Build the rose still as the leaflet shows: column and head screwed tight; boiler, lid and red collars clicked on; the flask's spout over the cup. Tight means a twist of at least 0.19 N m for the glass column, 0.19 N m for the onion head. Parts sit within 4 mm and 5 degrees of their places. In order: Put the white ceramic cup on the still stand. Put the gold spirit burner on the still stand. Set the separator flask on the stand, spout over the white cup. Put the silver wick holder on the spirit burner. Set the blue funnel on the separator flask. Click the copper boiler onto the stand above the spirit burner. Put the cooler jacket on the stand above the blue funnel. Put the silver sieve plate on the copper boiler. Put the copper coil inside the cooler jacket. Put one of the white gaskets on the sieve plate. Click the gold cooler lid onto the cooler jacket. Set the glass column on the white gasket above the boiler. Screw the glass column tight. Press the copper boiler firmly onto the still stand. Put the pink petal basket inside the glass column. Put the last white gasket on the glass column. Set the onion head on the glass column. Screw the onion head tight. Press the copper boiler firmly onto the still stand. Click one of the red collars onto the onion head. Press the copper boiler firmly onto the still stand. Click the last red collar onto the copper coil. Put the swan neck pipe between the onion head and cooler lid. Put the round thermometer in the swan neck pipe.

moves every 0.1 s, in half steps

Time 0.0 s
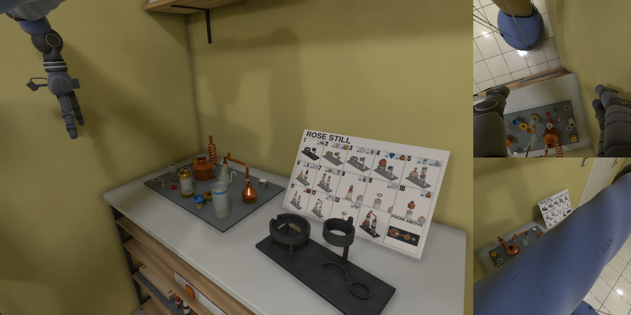C522 R361547453500600500452500588152t500408677i515590678m485590678e436451376

R499498497
B502501500
B509503500
B518505500
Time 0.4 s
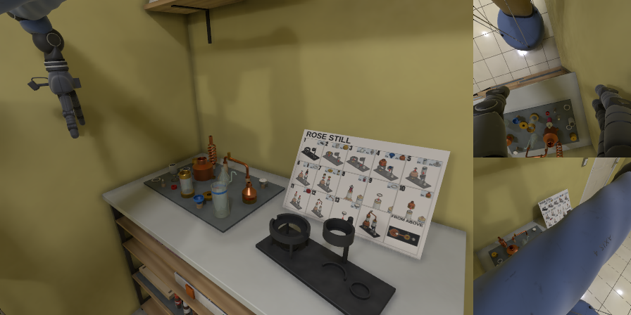C522 R363546454500600501452500588152t500408677i515590678m485590678e438451377

B527508500
B535511500
B541512499
R496498500 B545513499
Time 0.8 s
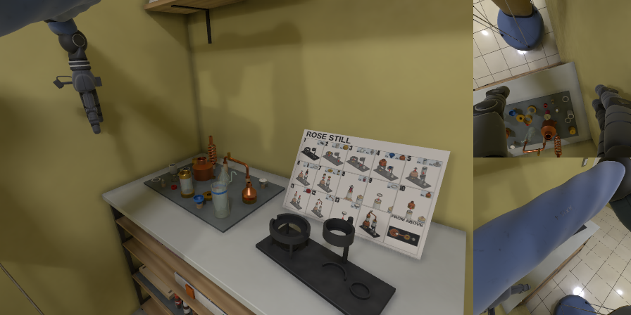C522 R375547466500600500453500588152t500408677i515590678m485590678e448451388

B549515500
B552516500
B551516500
B549515500
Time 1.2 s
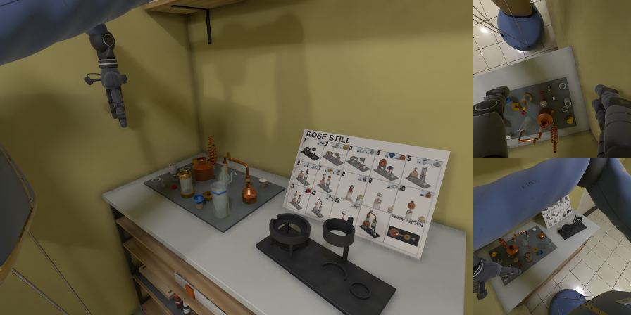C522 R391547482500600500453500588152t500408677i515590678m485590678e463451404

B545513500
B540512499
B534510499
B526508500
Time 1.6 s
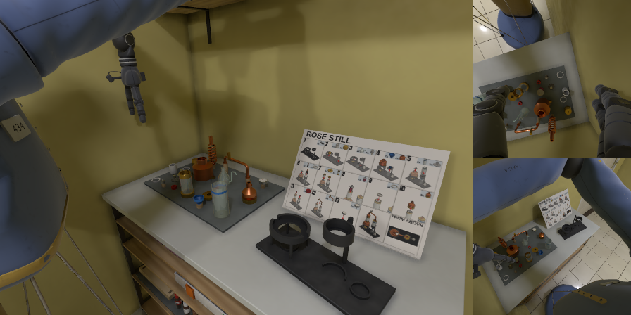C522 R402547494500600500453500588152t500408677i515590678m485590678e476451416

B516505500
B508502500
hold
hold
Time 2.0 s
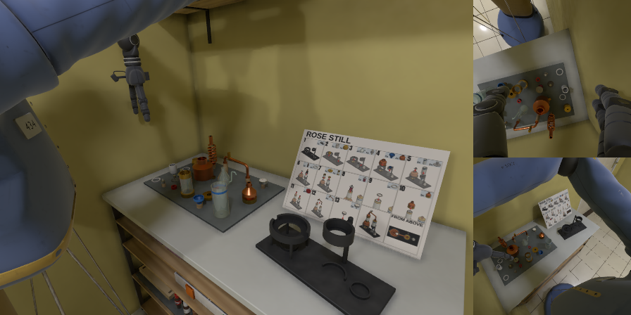C522 R404547496500600500453500588152t500408677i515590678m485590678e479451420

hold
hold
hold
hold
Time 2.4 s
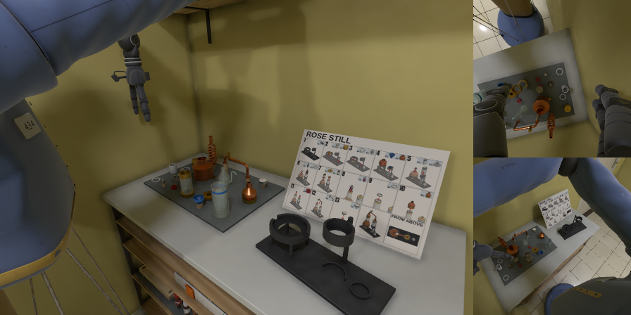C522 R405547496500600500453500588152t500408677i515590678m485590678e479451420

hold
hold
R502498496 B500500501
R506498496500502500500 B500500503
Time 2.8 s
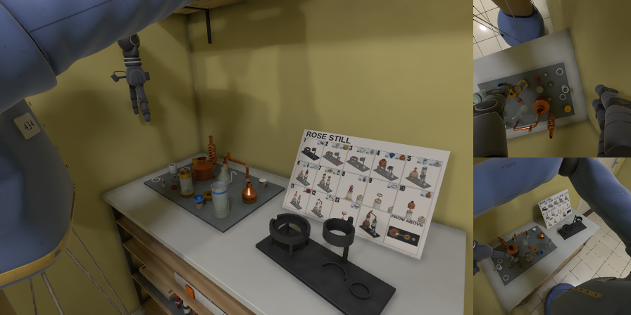C522 R405547496500600500453500588152t500408677i515590678m485590678e480451419

R511498496 B500500505
R514498494500504500500 B500500508
R518498491500504500500 B500500510
R523498489500504500500 B500500512
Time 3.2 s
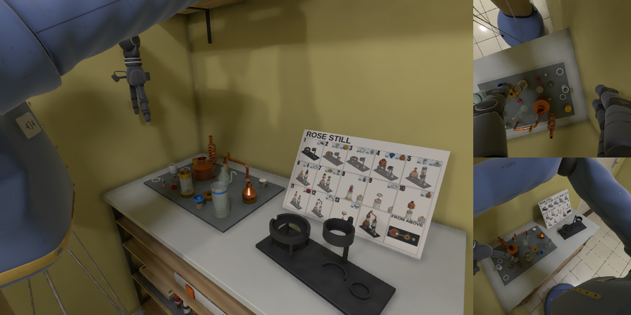C522 R405547496500600500453500588152t500408677i515590678m485590678e481451420

R526498488500506500500 B500500514
R529498487500508500500 B500500517
R534496486500508500500e527496478 B500500518
R537496485500508500500e528494476 B500500519
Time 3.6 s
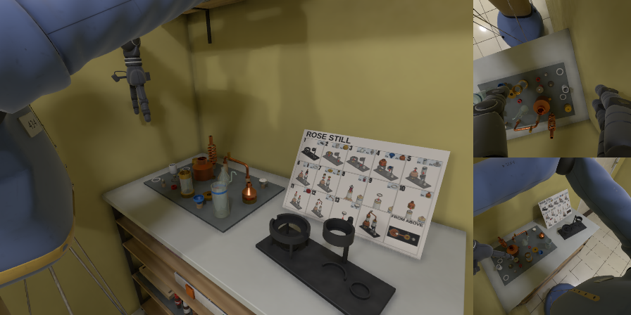C522 R405547496500600500453500588152t500408677i515590678m485590678e483452422

R538498486500508500500 B500500521
R541498485500508500500 B500500522
R544498484501508498500 B500500523
R545498482501510498500 B500500524
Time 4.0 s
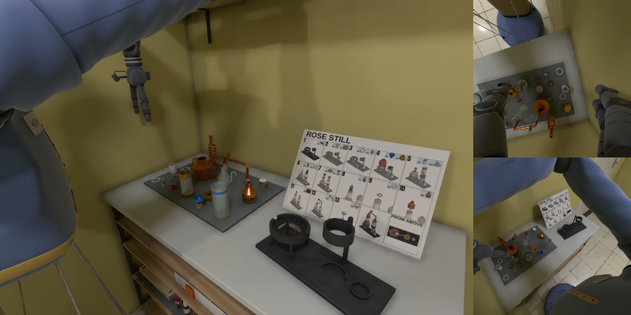C522 R405547496500600501453499588152t500408677i515590678m485590678e486452425

R543498481498510499500e534498472 B500500524
R544498484498510499500e534496472 B500500524
R544498484500510500500e536498473 B500500524
R544498484500510500500e538502472 B500500524
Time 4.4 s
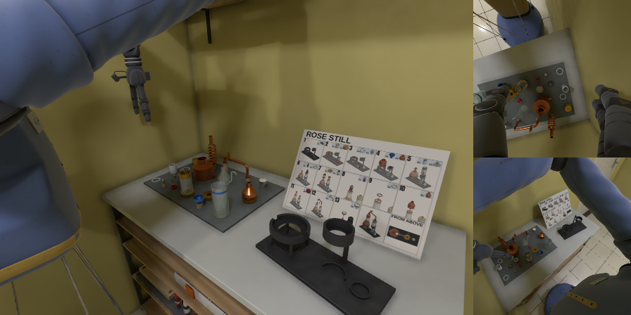C522 R405547496500600501453499588152t500408677i515590678m485590678e488451428

R542498483500508500500e536502473 B500500523
R541498485500508500500 B500500522
R538498486498508499500 B500500522
R537498485498508499500 B500500521
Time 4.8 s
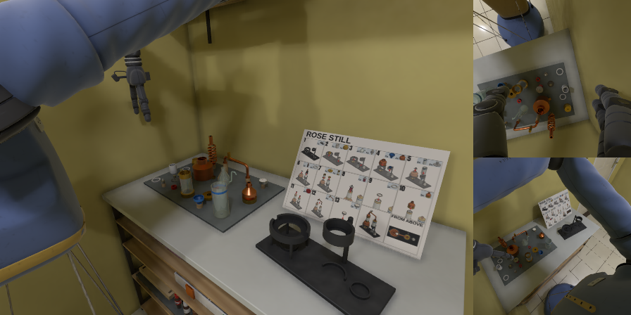C522 R405547496500600500453500588152t500408677i515590678m485590678e491451432

R533498487500508500500 B500500519
R530498488500506500500e526498479 B500500517
R528500489500506500500 B500500515
R523498489501506498500 B500500513
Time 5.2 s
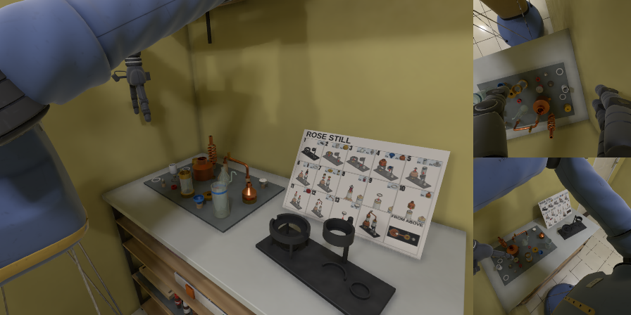C522 R405547496499600501453499588152t500408677i515590678m485590678e493451434

R518498491 B500500512
R513498495498504499500 B500500509
R511498496 B500500507
R505498498500502500500 B500500504
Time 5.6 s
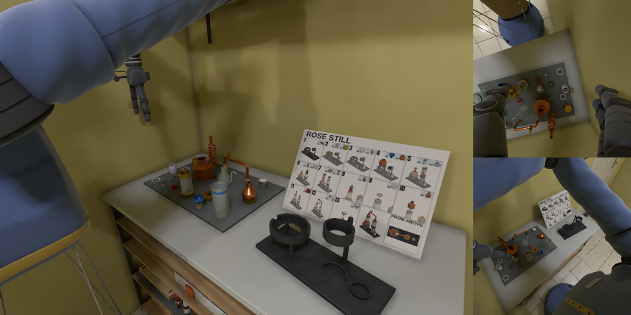C522 R405547496500600500453500588152t500408677i515590678m485590678e493451436

R501498498 B500500502
hold
hold
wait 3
Re504496502
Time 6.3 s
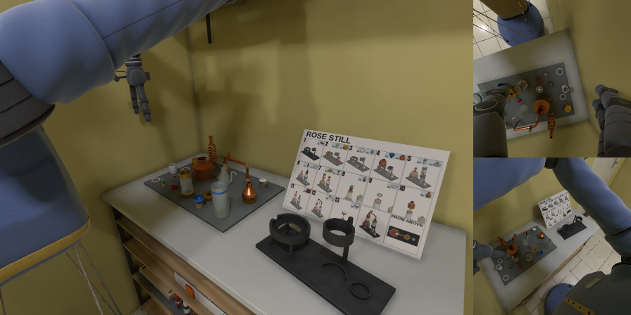C522 R405547496500600501453499588152t500408677i515590678m485590678e494451436

R498500499
Re504494504
Re504496506
Re504492506
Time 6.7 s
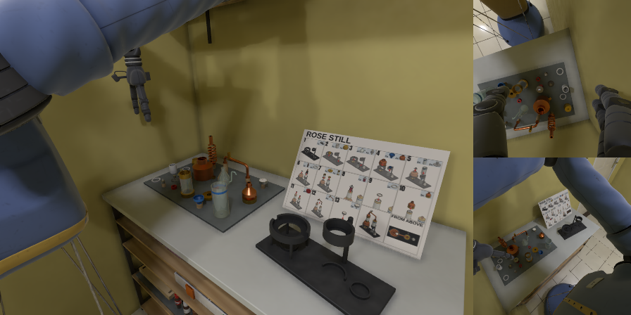C522 R405547496500600501453499588152t500408677i515590678m485590678e494449437

Re505494507
Re505490509
R496500500e505490509
Re505490509
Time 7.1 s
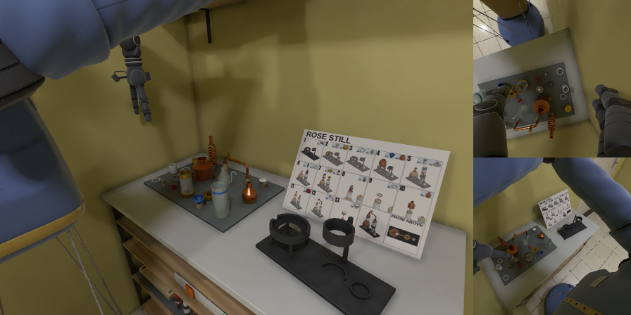C522 R405547496500600500453500588152t500408677i515590678m485590678e495447439

Re505488509
Re505486507
Re505490507
Re505490507
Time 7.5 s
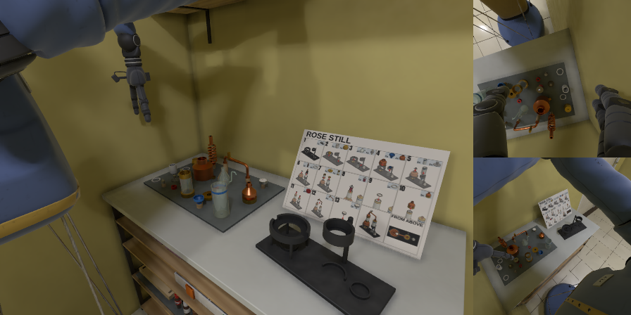C522 R405547496500600500453500588152t500408677i515590678m485590678e495444440

Re505488507
Re505488507
Re504488506
Re504488506
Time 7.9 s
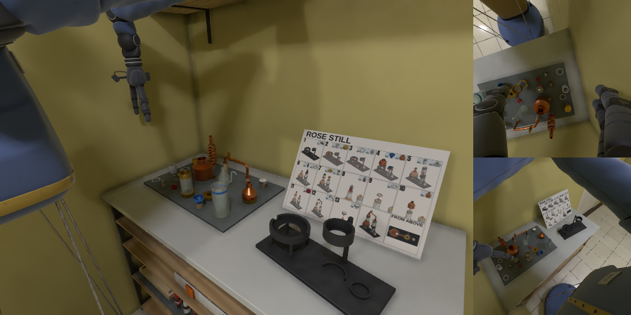C522 R405547496500600500453500588152t500408677i515590678m485590678e495440442

Re504490506
Re504488506
Re504488506
Re504488506
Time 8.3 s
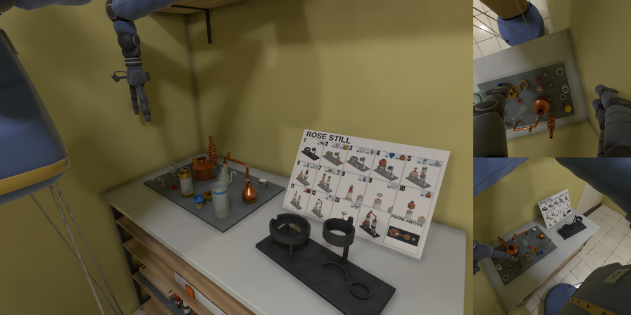C522 R405547496500600500453500588152t500408677i515590678m485590678e495437444

R496498498e502486505
Re503488504
Re503492504
R496496498e504494502
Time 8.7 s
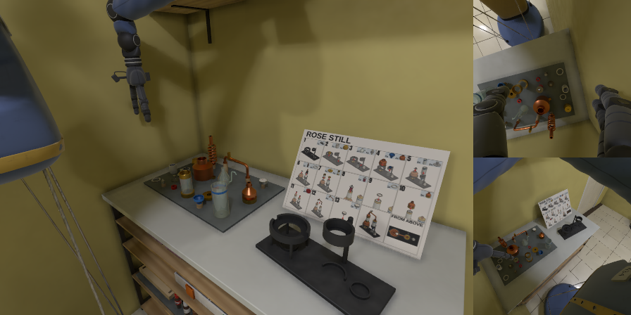C522 R405547496500600500453500588152t500408677i515590678m485590678e495434445

Re502496501
Re502498501
hold
hold
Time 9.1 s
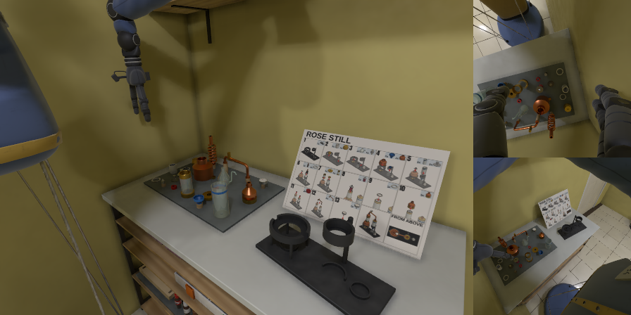C522 R405547496500600501453499588152t500408677i515590678m485590678e495433445

hold
hold
hold
R498506504501498498500t500501500i500499500m500499500e496492503
R498514508502496496500t500505502i500496501m500496501e488482507
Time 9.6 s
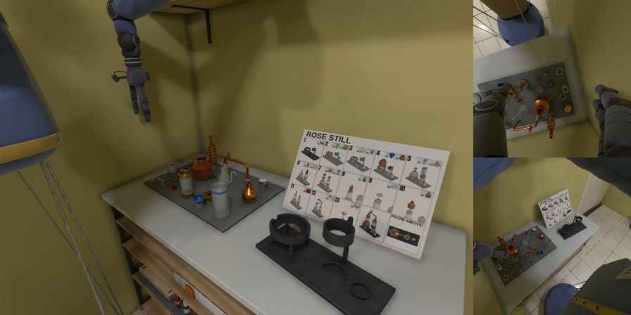C522 R405548496500600501452499588152t500408677i515590678m485590678e495433446

R499524511504494496500t500503500i500497500m500497500e478470509
R497534514505492494500t500508500i500492500m500492500e471468513
R499542520506490492500t500505501i500498501m500498501e470488516
R501550525508490493500t500510503i500492502m500492502e472512520
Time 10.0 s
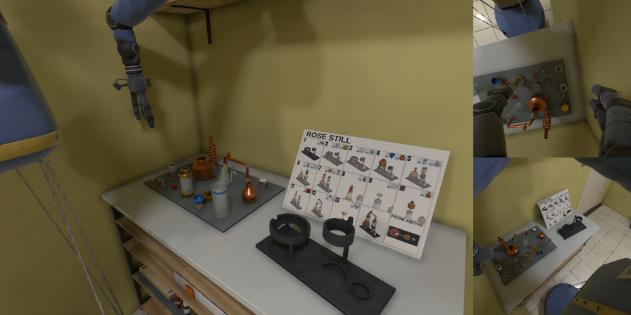C522 R405555499505600504447499585145t500416678i515583679m485583679e488427449

R501556525508490493500t500503499i500496499m500496499
R501554525509488491500t500507498i500492499m500492499
R501556525510488489500t500505497i500493498m500493498
R499552524510488489500t500507499i500491499m500491499
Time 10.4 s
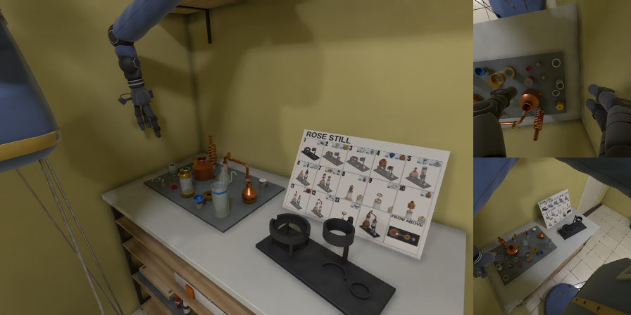C522 R406567505510599510440498580129t500424677i515575679m485575679e482433454

R501552525509488491500t500507499i500490499m500490499
R500554527509488491500t500507500i500489500m500489500e473530518
R501556525509488491500t500507500i500488500m500488500e471530517
R501554525509488491500t500507500i500488500m500488500e471530517
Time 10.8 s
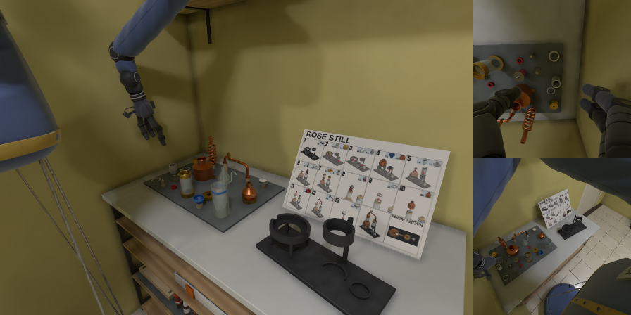C522 R407580511516597516433498574108t500432677i515562678m485562678e476439458

R501554525509488491500t500507500i500488500m500488500e479548514
R500550527510488489500t500508500i500488500m500488500e495570506
R501550521509488491500t500508500i500489500m500489500e497570505
R504538515508490493500t500509500i500495500m500495500
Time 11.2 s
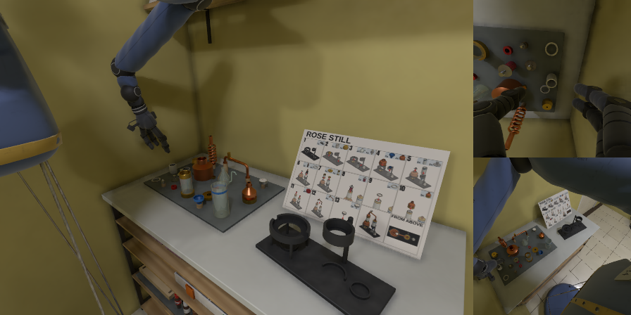C522 R408591517520595523427499568085t500441677i515548678m485548678e473451460

R501524512505494494500t500509500i500495500m500495500
R497522505504496497500t500509500i500496500m500496500
R497508501t500502500i500498500m500498500e512530495
Rt500510499i500490499m500490499e513526495
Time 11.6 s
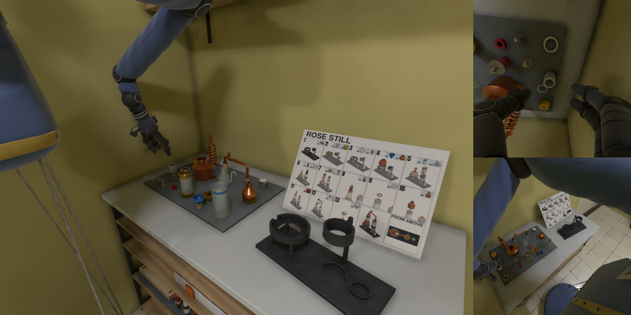C522 R408596519522594526424499566071t500450677i515544678m485544678e472455461

Rt500505500i500499500m500499500
R500494500501500498500t500505500
hold
hold
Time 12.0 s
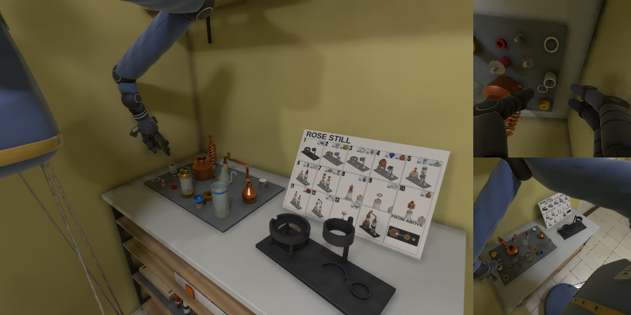C522 R408596519522594527424499566063t500456676i515542678m485542678e472456460

R502498501 B499501500
R508498502 B497502500
R512498504 B494504500
R514496503 B492505500
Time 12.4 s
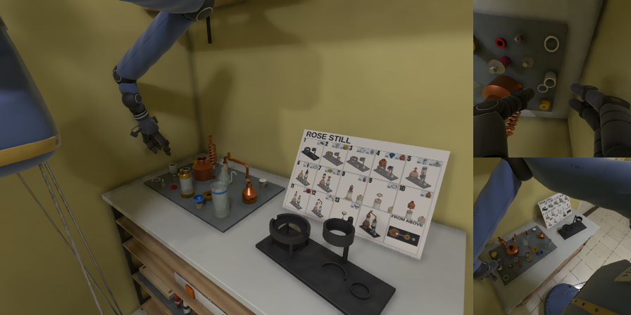C522 R409596519522594527424499566064t500456676i515542678m485542678e472456460

R518496504 B490506500
R523498507 B489507500
R525498508 B488508500
R527498509 B487508500
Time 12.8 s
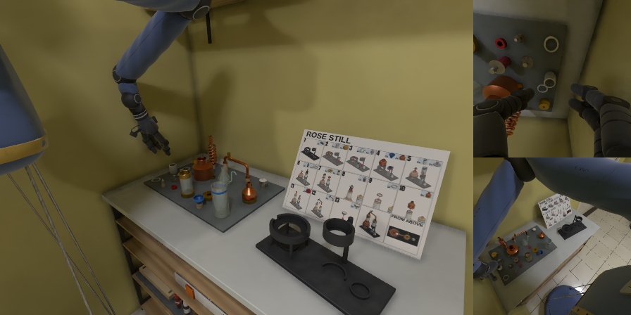C522 R408596519522594527424499565064t500456676i515542678m485542678e470456456

R528498507 B487508500
R526498506 B488508500
R523498507e514496494 B489507500
R521498508 B490506500
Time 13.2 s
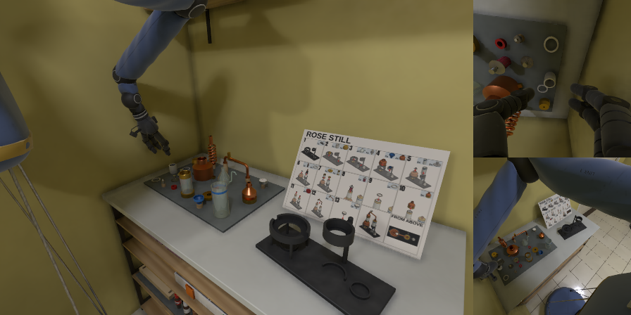C522 R408596519522594527424499566064t500456676i515542678m485542678e468455453

R518498504 B492505500
R513498502 B494504500
R506498501 B496503500
hold
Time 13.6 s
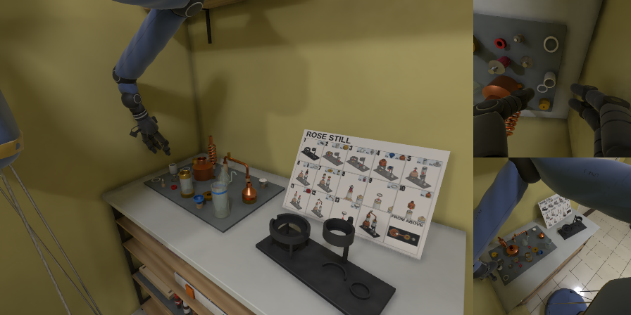C522 R408596519522594527425499566064t500456676i515542678m485542678e466455451

hold
R500504500
R501512503t500501500i500499500m500499500
R504522504
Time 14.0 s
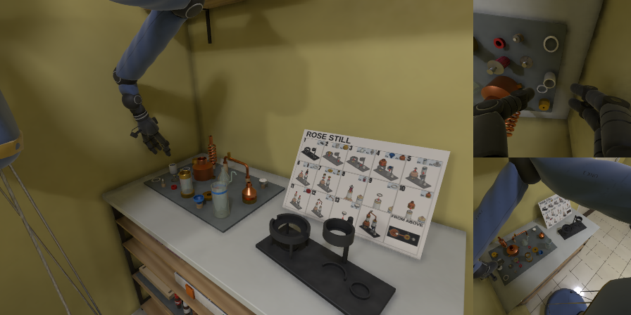C522 R409597520522594527425499566064t500456676i515542678m485542678e466456451

R508528506
R510538507
R511546510
R511548510t500504500i500497500m500497500e505554494
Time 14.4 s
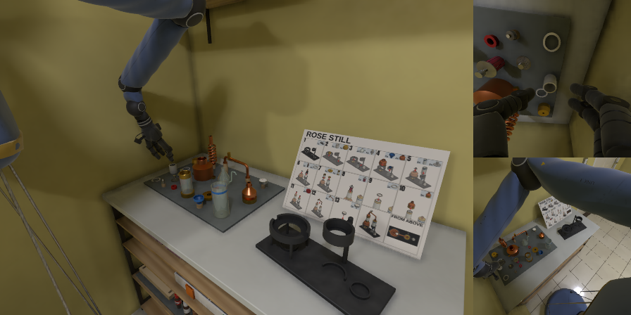C522 R411606522522594526425500566062t500457676i515542678m485542678e466462451

R511544510t500501500i500499500m500499500e516564486
R512540508e513558487
R510534507e504538493
R506528505e499526497
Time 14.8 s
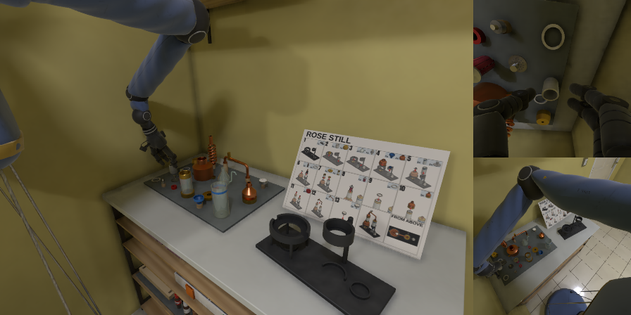C522 R414615524522594526424500566060t500458676i515540678m485540678e467473449

R504526504e499522497
R504522504e499518497
R504514504
R501510503
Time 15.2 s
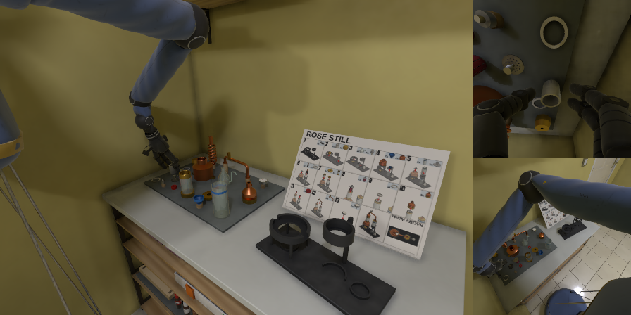C522 R415620525522594526424500566060t500458676i515540678m485540678e467476449

R500508500
hold
hold
hold
R498498499
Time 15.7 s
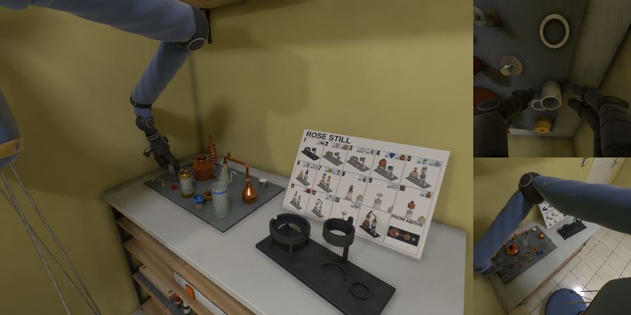C522 R415621525522594527424499566060t500458676i515540678m485540678e467477449

hold
R496496498
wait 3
Rt500505500i500495500m500495500
hold
